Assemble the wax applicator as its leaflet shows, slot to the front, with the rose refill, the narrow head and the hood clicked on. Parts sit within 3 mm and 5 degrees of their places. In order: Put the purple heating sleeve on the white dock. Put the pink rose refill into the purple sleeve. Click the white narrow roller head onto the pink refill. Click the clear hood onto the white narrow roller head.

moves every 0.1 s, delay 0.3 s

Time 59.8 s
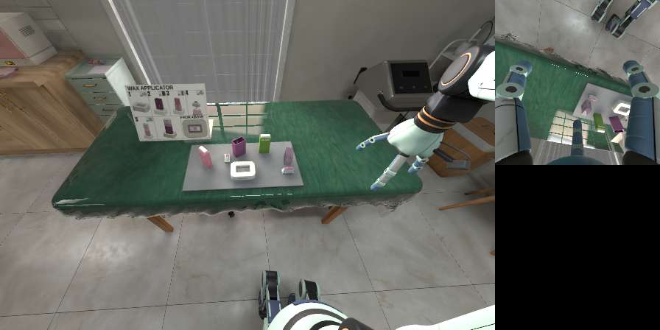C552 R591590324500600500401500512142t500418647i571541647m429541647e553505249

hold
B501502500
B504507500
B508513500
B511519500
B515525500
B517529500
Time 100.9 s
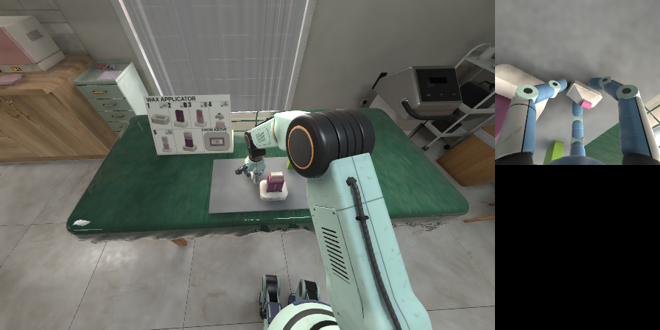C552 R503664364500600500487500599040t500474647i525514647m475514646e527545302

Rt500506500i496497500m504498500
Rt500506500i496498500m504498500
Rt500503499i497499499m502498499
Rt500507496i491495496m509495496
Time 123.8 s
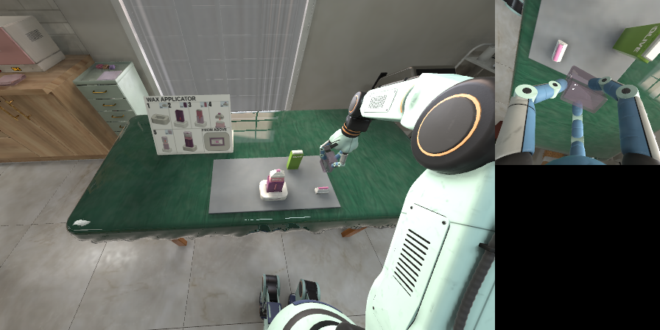C552 R583626362500600500492500600038t500473646i524514646m477513645e562526286

R496474499500484500500
R493475498500484500500
R488477496499483500500
R484479495499483500500
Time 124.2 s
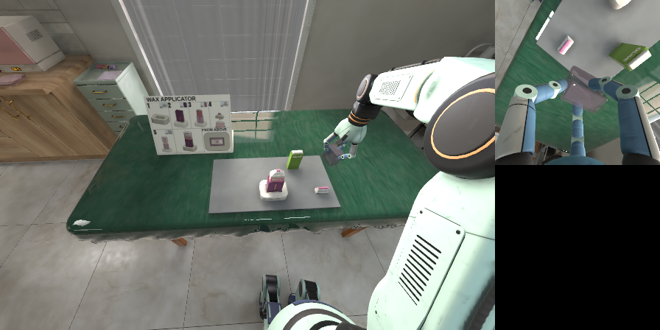C552 R582614362500600501467499594038t500474646i524514646m477514646e561522282

R481483494500484500500
R480487494500484500500
R478489493500483500500
R476491493500483500500
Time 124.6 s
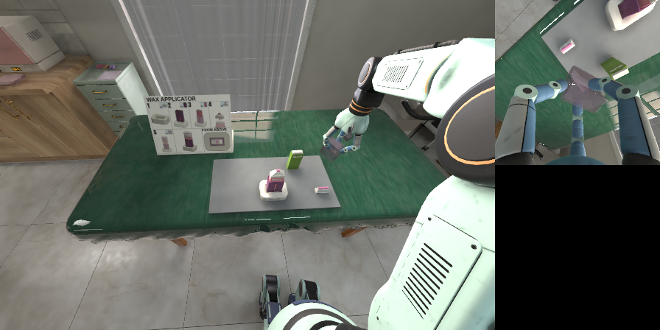C552 R575605360500600500444500583038t500474646i524514646m477514646e558518278

R475493493499484500500
R474495493499484500500
R474497493500484500500
R474498493500483501500
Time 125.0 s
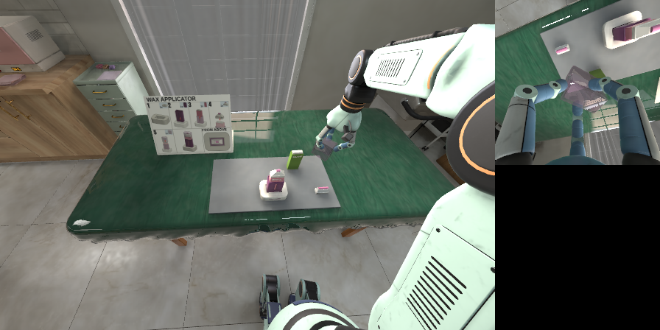C552 R565601357501600500425500566038t500474646i524514646m477514646e554515273

R474498492499483501500
R474499493500484500500
R474498493500484500500
R474498492500484500500
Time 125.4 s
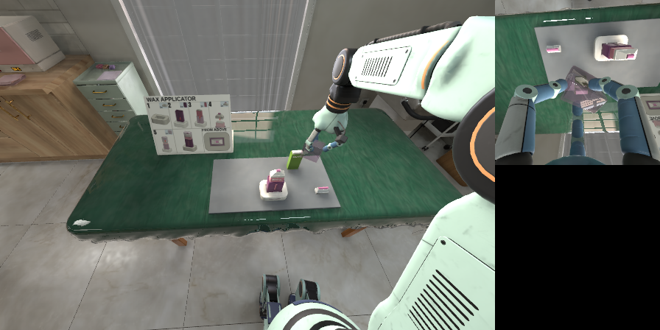C552 R553600353500600500410500544038t500474646i524514646m477514646e550513270

R475499492500483500500
R475500492500483501500
R476502493499485501500
R477505493499486500500
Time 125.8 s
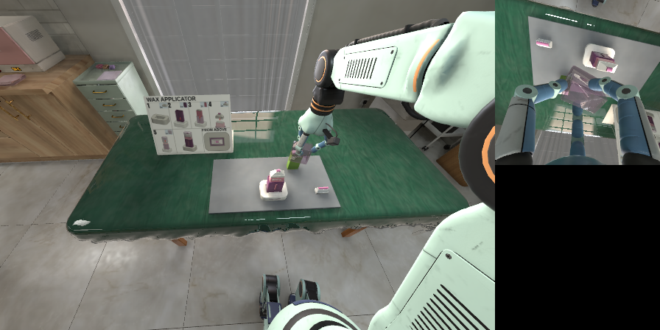C552 R543599350501600500403501524038t500474646i524514646m477514646e548512267

R480508494500489500500
R484510496500492501500
R487512497500494501500
R491513498500496500500
